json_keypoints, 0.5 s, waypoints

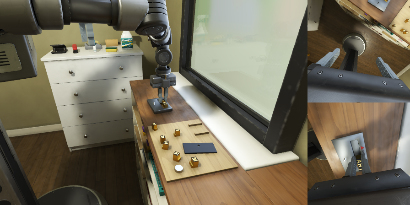R 597 -116 38, 0 0 -100, 98 -21 0, 15. L 314 -35 324, 0 0 -100, 0 -100 0, 110. Camera 172 -784 424, 44 78 -45, 87 -50 -2
{"right": {"points": [597.4, -116.1, 158.4, 580.0, -112.3, 38.4, 614.5, -119.7, 38.4]}, "left": {"points": [314.1, -34.5, 443.5, 314.2, -99.5, 323.5, 314.1, 30.5, 323.5]}}

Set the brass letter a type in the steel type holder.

{"right": {"points": [597.6, -116.9, 152.4, 583.1, -113.8, 32.4, 611.7, -119.9, 32.4]}, "left": {"points": [314.8, -35.0, 443.3, 314.9, -99.9, 323.3, 314.8, 30.1, 323.4]}}
